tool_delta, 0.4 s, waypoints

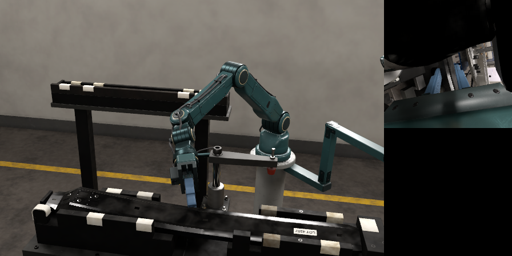R 7 589 891, 12 43 -90, -8 -90 -44, 32. Camera 622, 0 40 92, 100 -1 0

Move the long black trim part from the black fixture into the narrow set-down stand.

R502524494500500500492
